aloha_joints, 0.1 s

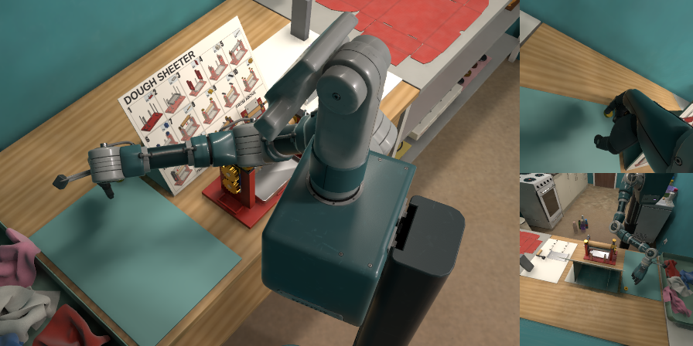R joints 41 18 -49 75 4 -86 78, 639 -127 93, 0 0 -100, 76 -65 0, 29, tips 15 16 124, 15 77 126, 6 43 74, -10 41 66, -21 39 60. Torso joints 844. Base. Camera -39 460 1220, 25 -55 -80, -91 -41 0
[0.719, 0.310, -0.853, 1.302, 0.069, -1.498, 1.368, 0.31, 0.015, 0.016, 0.124, 0.015, 0.077, 0.126, 0.006, 0.043, 0.074, -0.010, 0.041, 0.066, -0.021, 0.039, 0.060, 0.844, 0.000, 0.000, 0.000]

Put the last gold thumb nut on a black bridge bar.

[0.744, 0.324, -0.852, 1.176, 0.092, -1.399, 1.374, 0.31, 0.015, 0.016, 0.124, 0.015, 0.077, 0.126, 0.007, 0.044, 0.074, -0.010, 0.041, 0.066, -0.021, 0.039, 0.060, 0.843, 0.000, 0.000, 0.000]
